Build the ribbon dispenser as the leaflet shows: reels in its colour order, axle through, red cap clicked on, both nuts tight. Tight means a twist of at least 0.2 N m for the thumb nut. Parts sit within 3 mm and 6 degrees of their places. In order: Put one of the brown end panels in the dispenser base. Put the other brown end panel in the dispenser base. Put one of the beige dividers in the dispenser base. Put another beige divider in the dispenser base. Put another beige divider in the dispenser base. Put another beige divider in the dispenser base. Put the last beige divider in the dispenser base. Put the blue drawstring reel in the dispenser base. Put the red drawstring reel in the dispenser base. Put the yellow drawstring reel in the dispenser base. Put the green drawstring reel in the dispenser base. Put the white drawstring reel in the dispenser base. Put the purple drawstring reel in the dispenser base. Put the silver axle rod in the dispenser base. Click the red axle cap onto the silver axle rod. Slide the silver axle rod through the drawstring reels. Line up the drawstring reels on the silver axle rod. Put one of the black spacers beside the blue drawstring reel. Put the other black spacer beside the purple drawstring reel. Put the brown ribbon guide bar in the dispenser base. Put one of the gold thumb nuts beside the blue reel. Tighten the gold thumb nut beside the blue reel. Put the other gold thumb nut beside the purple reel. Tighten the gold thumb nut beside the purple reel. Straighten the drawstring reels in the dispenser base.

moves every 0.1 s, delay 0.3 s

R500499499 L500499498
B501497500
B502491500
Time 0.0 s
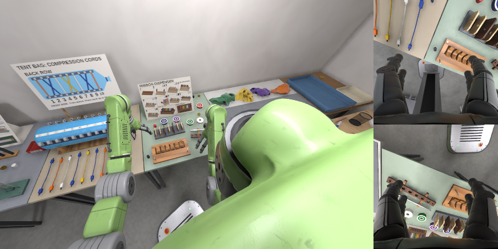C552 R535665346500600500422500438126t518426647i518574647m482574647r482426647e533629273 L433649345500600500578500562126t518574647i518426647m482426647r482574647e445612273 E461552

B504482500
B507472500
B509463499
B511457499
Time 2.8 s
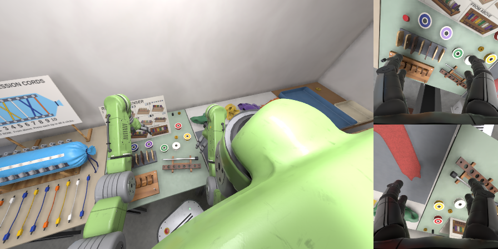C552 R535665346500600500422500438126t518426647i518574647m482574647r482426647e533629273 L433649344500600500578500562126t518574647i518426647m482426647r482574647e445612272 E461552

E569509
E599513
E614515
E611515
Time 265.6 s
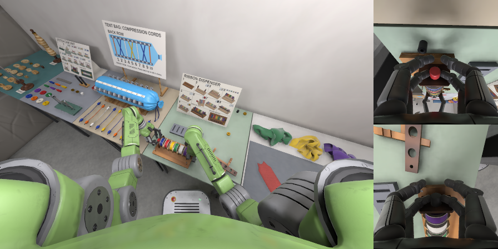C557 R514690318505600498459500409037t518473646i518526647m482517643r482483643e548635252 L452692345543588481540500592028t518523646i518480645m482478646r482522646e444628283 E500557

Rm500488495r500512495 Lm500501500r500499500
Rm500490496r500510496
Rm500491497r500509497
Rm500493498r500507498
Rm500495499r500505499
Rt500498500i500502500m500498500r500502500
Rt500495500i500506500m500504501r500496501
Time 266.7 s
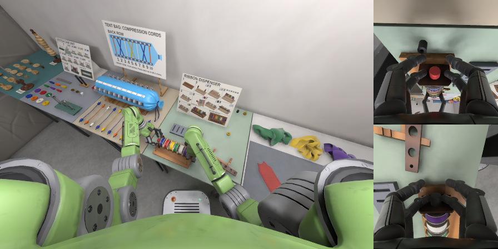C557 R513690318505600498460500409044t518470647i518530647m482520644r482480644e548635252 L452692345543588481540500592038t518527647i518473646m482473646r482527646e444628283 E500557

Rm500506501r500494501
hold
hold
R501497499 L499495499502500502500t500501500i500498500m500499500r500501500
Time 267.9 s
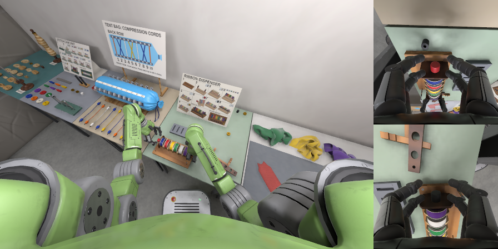C557 R514686318504600498459500409050t518466646i518533647m482533647r482467647e548634252 L451685346528595489539499592045t518531647i518470646m482470647r482530646e447628277 E500557

R489492505500500501500t500497500 L523494488503501508500t500502500i500498500m500497500r500502500
R484496506t500495500i500505500m500505500r500494500 L527498486502500507500t500506500i500494500m500493500r500507500
R482498506t500498500i500503500m500503500r500497500 L528500487502500505500t500502500i500498500m500497500r500502500
R485500505t500496500i500505500m500504500r500496500 L523501490502500503500t500505500i500495500m500495500r500505500
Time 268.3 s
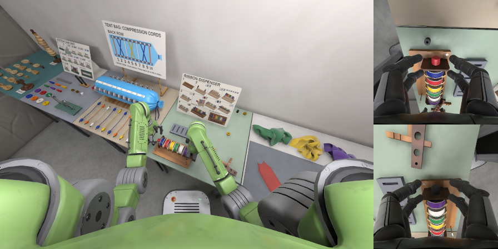C557 R513679319500600500460500408056t518464646i518536647m482536647r482464647e548632252 L454678344510599497540499592054t518535647i518465646m482466646r482534646e451629270 E500557

R490500503i500503500 L516500493501500502500
R495499501501500501500t500498500 L508500496500500501500
hold
R500500499
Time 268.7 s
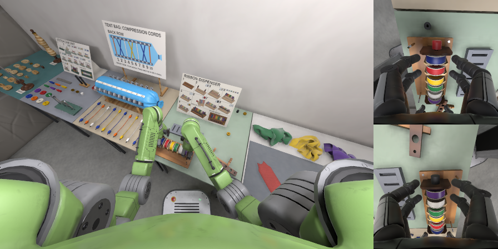C557 R506679322500600499460500408065t518459646i518540647m482540647r482460647e544631257 L466678339501600501540499592064t518540647i518460646m482460647r482540646e455630263 E500557

hold
L501499499
R501501499 L505500497498500496500
R502503499 L509500495497500492500
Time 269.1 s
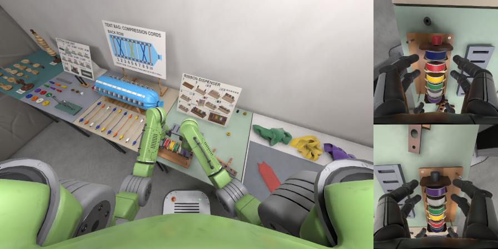C557 R505679322500600500460500408067t518458646i518542647m482541647r482459647e544631257 L467678338500600500540500592068t518542647i518458646m482458646r482541646e455630263 E500557

R503505499 L513501494495500489500
R503507499 L516501493494500486500
R502508499 L518502492494500485500
R501507499 L517501492494500485500
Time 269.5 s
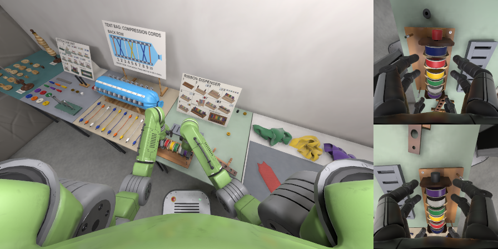C557 R505680322500600500460500408067t518458646i518542647m482541647r482459647e545631257 L470678337508600497540499592068t518542647i518458646m482458646r482541646e455630264 E500557

R500507499 L517501492494500485500
R500507499 L516502493494500486500
R500508499 L512505495496500490500
R501508499t500501500i500498500m500498500r500502500 L508509496498500493500
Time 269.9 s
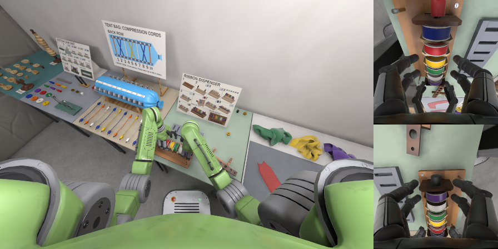C557 R506684322500600500460500408067t518458646i518542647m482541647r482459647e545633256 L479679333532594487540500592068t518542647i518458646m482458646r482541646e454631266 E500557

R501507499i500499500m500500499r500501500 L504512498
R500507499m500500499 L501514499
R500505499m500501500 L500512498
R500503499r500499500 L500509498500500500500
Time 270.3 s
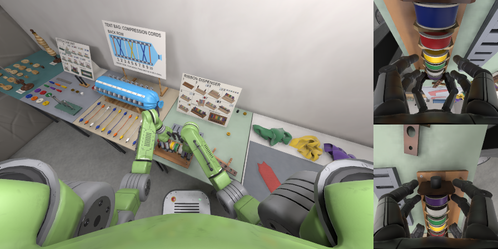C557 R506687322500600500460500408067t518458646i518541647m482541647r482459647e545634256 L483682332541589483540499592068t518542647i518458646m482458646r482541646e453632266 E500557

L500504499
hold
hold
R501500499t500503500i500497500m500497500r500503500 Lt500497500i500503500m500503500r500497500
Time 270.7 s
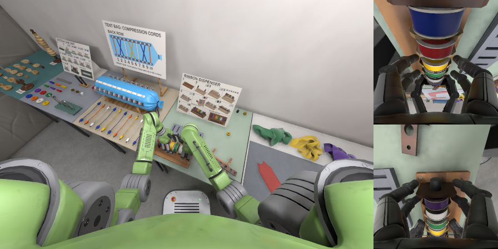C557 R506689322500600500460500408066t518459646i518541647m482542647r482459647e546634256 L483687332542589482540500592068t518542647i518458646m482458646r482541646e453634266 E500557

Rt500505500i500495500m500495500r500505500 Lt500495500i500505500m500505500r500495500
Rt500505500i500495500m500495500
Rt500505500i500495500m500495500r500505500 Lt500495500i500505500m500505500r500495500
Rt500501500i500498500m500498500r500502500 Lt500499500i500501500m500501500r500499500
Rt500507499i500489498m500489498r500511498 Lt500491498i500512498m500512498r500488498
Rt500514497i500479495m500478495r500522495 Lt500483496i500524494m500524494r500476494
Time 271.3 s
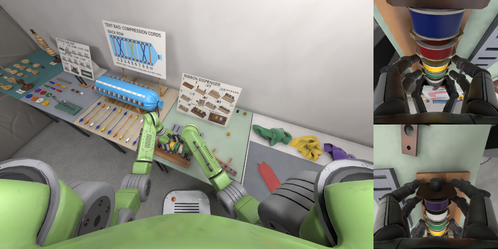C557 R506689322500600500460500408057t518464646i518537647m482537647r482463647e546634256 L483687332542589482540500592059t518538647i518462646m482462646r482537646e453634266 E500557

Rt500518496i500475493m500473493r500527493 Lt500479495i500530492m500529492r500471492
Rt500496501i500506501m500498500r500501500 Lt500484496i500524494m500517496r500483496
Ri500516504 Lt500489498i500517497m500510499r500492499
Ri500521505 Lt500493499i500512499m500504500r500497500
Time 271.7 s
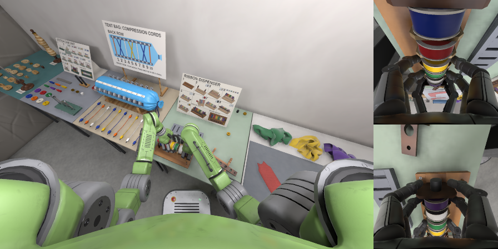C557 R506689322500600500460500408040t518471646i518527645m482535646r482466646e546634256 L483687332542589482540500592053t518534646i518465646m482471645r482529645e453634266 E500557

Ri500509502m500497500 Lt500495499i500508499m500501500r500501500
Ri500502500m500496500 Lt500497499i500506499m500498500r500503500
Rr500503500 L500501500t500498499i500504499m500497500r500504500
R501500499i500498500m500495500 L499501500t500499500i500503500m500496501r500504501
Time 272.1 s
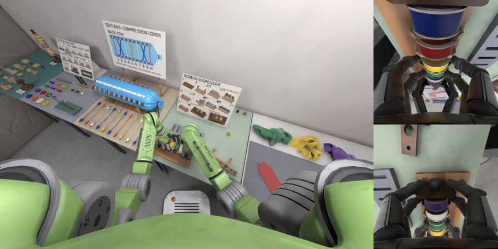C557 R506689322500600500460500408048t518468646i518532647m482536646r482465647e546634256 L483687332542589482540499592053t518534646i518465646m482472646r482528645e453634266 E500557

Ri500499500r500504500 L498501500t500496500i500506499m500499500r500499500
R502500499m500494500 L498500500t500493499i500511498m500506499r500493499
Lt500491498i500514497m500510498r500490498
Rr500504500 Lt500492499i500513498m500508499r500492499
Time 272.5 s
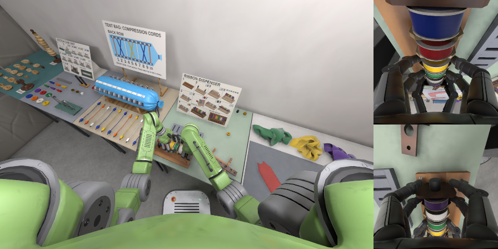C557 R506689322499600500460500408051t518467646i518534647m482536647r482465647e546634256 L482687332542589482540500592055t518535646i518464646m482469646r482531646e453634266 E500557

Rm500493499 Lt500494499i500511498m500504499r500496499
Rm500492499 Lt500496500i500508499m500502500r500499500
Rt500497500i500503500m500495499r500501499 Lt500497500i500505500m500501500r500499500
Rt500491500i500508500m500501499r500495499 Lt500499500i500502500m500501500r500499500
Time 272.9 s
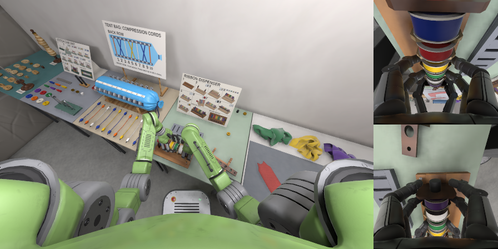C557 R507689322499600500460500408050t518467647i518533647m482536647r482466647e546634256 L482687332542589482540500592054t518534646i518465646m482470646r482529646e453634266 E500557

Rt500492500m500503499r500494499 Lt500500499i500499500m500500499r500499500
Rm500503499r500494500 Lt500501500m500499500r500501500
Rm500504500 Lt500502500i500498500m500498500r500502500
Lt500503500i500498500m500498500r500503500
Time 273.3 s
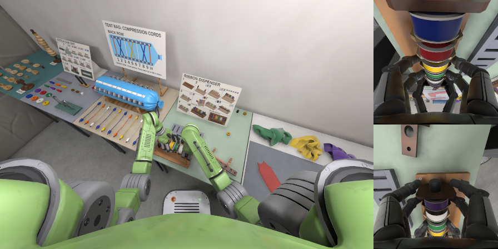C557 R507689322500600500460500408060t518462647i518538647m482536647r482463646e546634256 L482687332542589482540500592055t518535647i518464646m482470646r482530646e453634266 E500557

Rm500503500 Lt500505500i500495500m500492500r500508500
Rm500502500 Lt500506500i500493500m500489501r500511501
Li500495500
Li500498500
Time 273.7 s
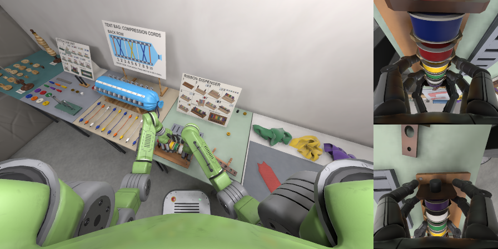C557 R507689322500600500460500408066t518459646i518541647m482540646r482459646e546634255 L482687332542589482540500592061t518538646i518461646m482467646r482533646e453634266 E500557

hold
hold
Lr500501500
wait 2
R500495498 L500494499500500501500
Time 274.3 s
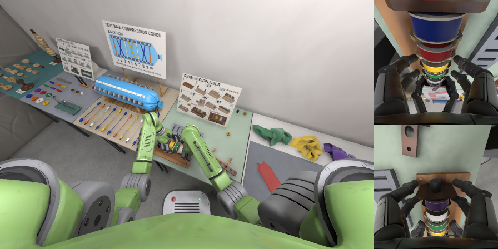C557 R507689322500600500460500408066t518459647i518541647m482541646r482459646e546634255 L482687332542589482540500592070t518543646i518457646m482457647r482542647e453634266 E500557

R500491498 L500488499501500502500
R500488498 L500482499501500503500
R499486499i500501500 L498479499502500504500t500499500i500502500m500502500r500498500
R499485500 L492482502503500506500t500496500i500506500m500506500r500494500
R499486500 L484488505503500508500t500498500i500502500m500502500r500498500
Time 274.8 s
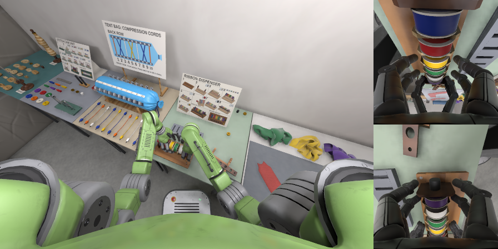C557 R507686321499600500460500408066t518459647i518541647m482541646r482459646e546634255 L482683332539590483540500592070t518543646i518457646m482457647r482543647e453633266 E500557

R496489502 L476493507504500511500t500496500i500506500m500505500r500495500
R491493503t500499500m500501500r500499500 L471496508505500513500t500487498i500517497m500517497r500483497
R486496506 L468498509505500513500t500495500i500504500m500504500r500496500
R482498507 L467499510505500512500t500492499i500511498m500512498r500488498
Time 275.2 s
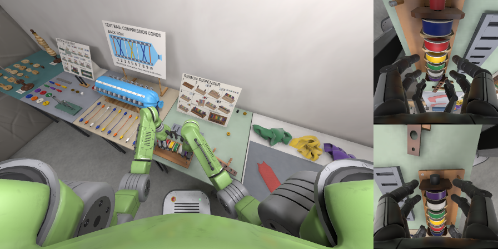C557 R505681322499600500460500408067t518459646i518542647m482541646r482459646e545632257 L475677335528595489539499592064t518540646i518460646m482461647r482539647e453630266 E500557

R481500507 L467500509504500510500t500500501i500498501m500498501r500502501
R481501507t500499500i500501500m500501500r500499500 L466502507504500509500t500495500i500508499m500508499r500492499
R481501507 L466503507503500508500t500486497i500520495m500520495r500480495
R482501506 L467503507503500507500t500497501i500503501m500503501r500497501
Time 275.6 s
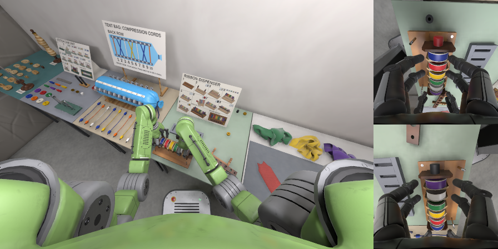C557 R498680325500600500460500408068t518458646i518542647m482542646r482458646e541630262 L460677339512599495539500592043t518531646i518471645m482472645r482528646e453629266 E500557

R486504504 L471506507502500506500t500499500i500500501m500501501r500499501
R491507503 L477511505502500504500t500503502i500493503m500492503r500508503
R496509501 L485517502
R499510499 L491521500501500501500t500499501m500498501r500502501
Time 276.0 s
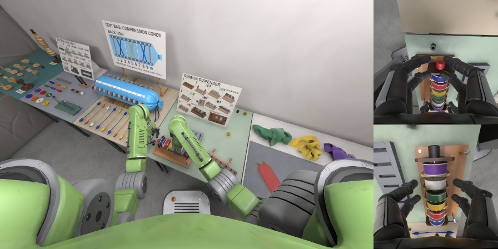C557 R491681328500600500460500408069t518457646i518542647m482542646r482458646e536629266 L446679343502600499539500592030t518525646i518479645m482479645r482521646e451629267 E500557

R501511498 L495518500t500498499i500504499m500504499r500496499
R502511499t500501500i500498500m500498500r500502500 L497513499t500499500i500500501m500500501r500501500
R502509499i500499500m500499500r500501500 L499507499m500499500r500501500
R501506499 Li500498501
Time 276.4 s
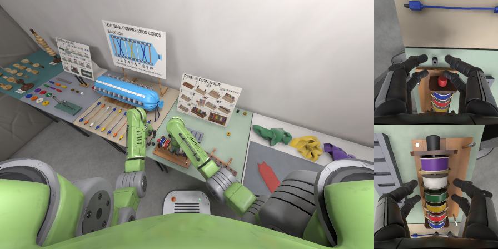C557 R490686328500600500460500408069t518457646i518542647m482542646r482458646e536631267 L441687344501600500539500592032t518524647i518477646m482477646r482523647e450632267 E500557

R501503499 Lm500499500
hold
hold
Rt500503500i500497500m500497500r500503500
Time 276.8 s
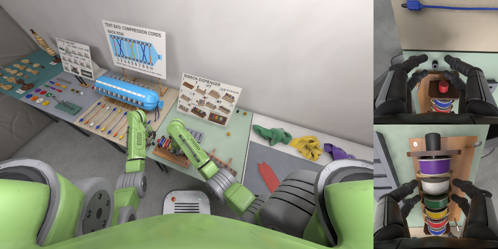C557 R490689328500600500460500408068t518458647i518542647m482542646r482458646e536631266 L440690344500600500539500592032t518524647i518476647m482476647r482524646e450633267 E500557

Rt500505500i500495500m500495500r500505500
Rt500505500r500505500
Rt500505500i500495500m500495500r500505500
Rt500501500i500499500m500499500r500501500
Rt500508499i500488498m500488498r500512498
